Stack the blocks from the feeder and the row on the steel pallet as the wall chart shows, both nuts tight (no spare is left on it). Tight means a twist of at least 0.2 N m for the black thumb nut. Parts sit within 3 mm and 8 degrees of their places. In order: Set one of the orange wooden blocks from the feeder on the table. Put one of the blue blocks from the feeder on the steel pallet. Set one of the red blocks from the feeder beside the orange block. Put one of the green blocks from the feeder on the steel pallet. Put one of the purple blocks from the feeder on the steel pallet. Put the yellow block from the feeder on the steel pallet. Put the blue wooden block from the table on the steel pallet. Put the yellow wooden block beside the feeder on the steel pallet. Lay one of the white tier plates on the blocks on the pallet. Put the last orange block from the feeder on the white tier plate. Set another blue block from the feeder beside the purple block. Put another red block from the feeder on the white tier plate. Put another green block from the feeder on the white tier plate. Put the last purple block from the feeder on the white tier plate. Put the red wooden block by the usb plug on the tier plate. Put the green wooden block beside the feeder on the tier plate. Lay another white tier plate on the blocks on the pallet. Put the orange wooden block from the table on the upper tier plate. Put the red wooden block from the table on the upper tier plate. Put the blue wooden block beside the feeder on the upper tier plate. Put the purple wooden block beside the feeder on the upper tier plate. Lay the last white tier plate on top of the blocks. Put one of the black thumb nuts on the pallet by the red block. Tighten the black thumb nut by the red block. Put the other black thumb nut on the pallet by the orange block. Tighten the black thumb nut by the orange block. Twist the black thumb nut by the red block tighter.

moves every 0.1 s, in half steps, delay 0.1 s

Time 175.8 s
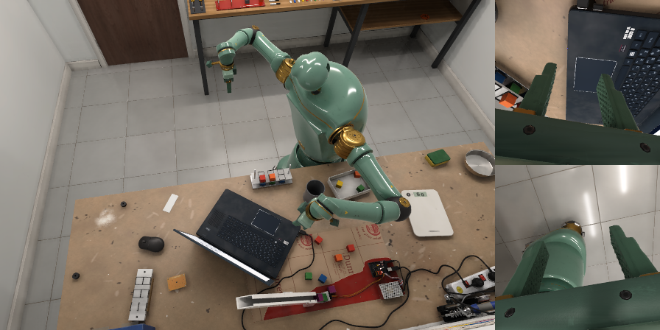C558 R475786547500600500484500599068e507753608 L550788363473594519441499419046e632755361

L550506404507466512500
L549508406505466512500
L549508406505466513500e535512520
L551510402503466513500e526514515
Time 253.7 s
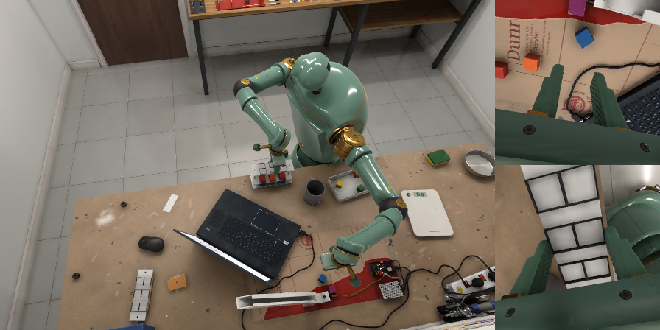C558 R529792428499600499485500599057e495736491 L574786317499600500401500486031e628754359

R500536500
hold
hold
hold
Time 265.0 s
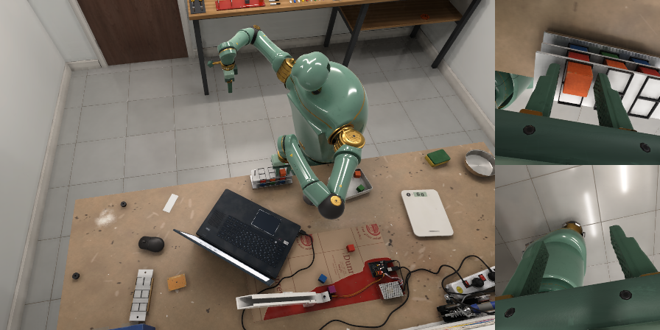C558 R476786548500600500484500599068e509753608 L538801425499600499401499485039e572750362

L502474501
L502452496
L504444478
L511446452
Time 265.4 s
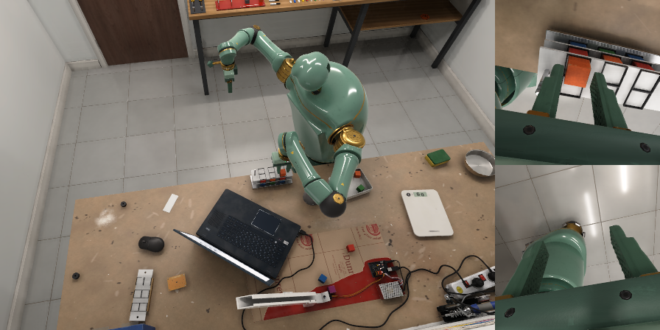C558 R476786548500600500484500599068e509753608 L539794424499600499401499486031e573747362

L515462420
L517480399
L519496389
L525506387498498499515
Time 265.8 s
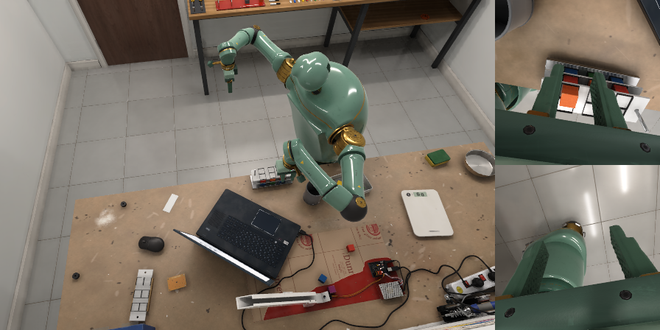C558 R476786548500600500484500599068e509753608 L541787407499600500401499485031e589745357

L532508391
L539508394
L549508397
L557510403
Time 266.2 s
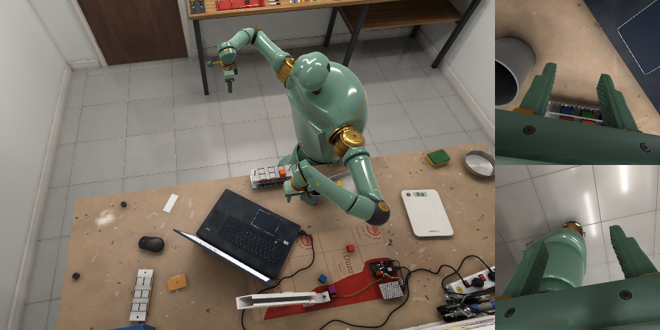C558 R476786548500600500484500599068e509753608 L549789384499600500401499485046e611751355

L570512408
L580512415
L589510419
L595510426
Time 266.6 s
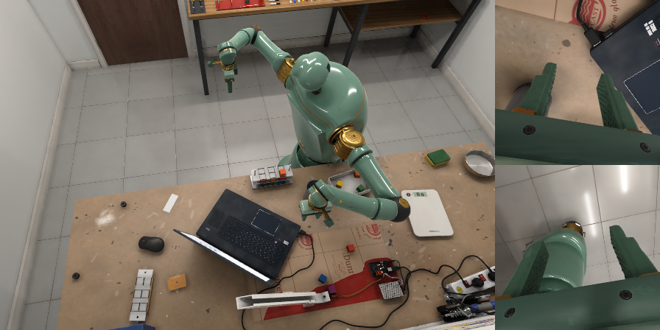C558 R476786548500600500484500599068e509753608 L564791365499600500401499485046e631754360

L598510437
L602510448500498500500
L603512455e573520556
L602518457e564528556
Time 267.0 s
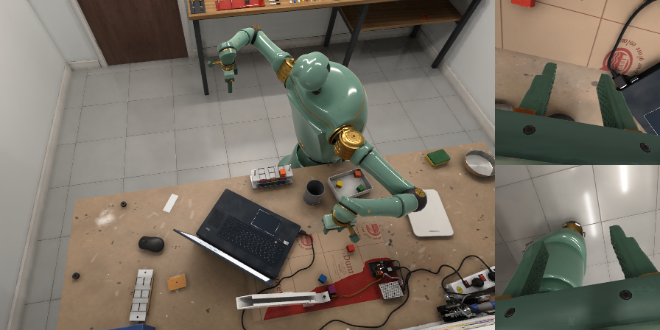C558 R476786548500600500484500599068e509753608 L584793353498600500401498484046e650757371

Re500496500 L596530458499500497500e551532550
L583538463e538532541
L554544477e523532529
L528544489e513530520
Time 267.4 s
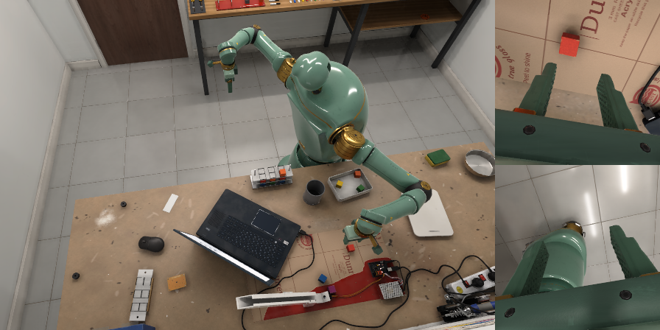C558 R476786548500600500484500599068e509752608 L603800345499600500401499484046e662763381

L509528495
hold
hold
hold
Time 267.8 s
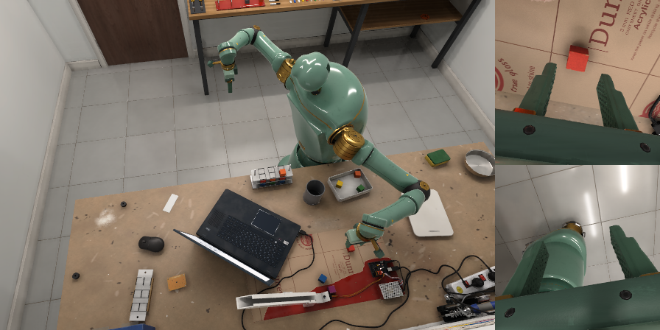C558 R476786548500600500484500599068e509753608 L605805344499600500401499484046e663767384

L500518500
L500536500500498500500
L503546499
L502546501e503528508
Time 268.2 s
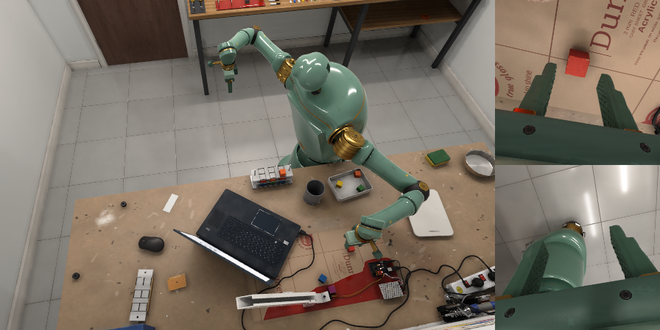C558 R476786548500600500484500599068e509753608 L605810344499600500401499483046e663769384

Re500500500 L502540501e500526509
L500528500e501518507
L502512501
hold
